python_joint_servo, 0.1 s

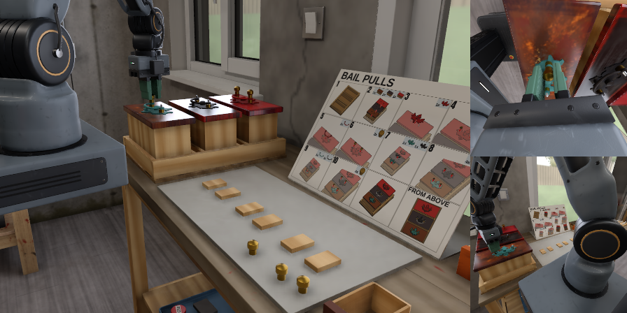R joints -34 21 118 0 41 117, 386 220 189, 0 0 -100, 99 12 0, 18. Torso joints 581. Base. Camera -81 -795 376, 56 76 -32, 80 -60 0
arm.servo_j([-0.594, 0.359, 2.060, -0.002, 0.723, 2.041])
arm.gripper.move(0.018)
torso.move(0.581)
base.move(0.000, 0.000, 0.000)

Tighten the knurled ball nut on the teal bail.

arm.servo_j([-0.591, 0.359, 2.059, 0.006, 0.724, 2.423])
arm.gripper.move(0.000)
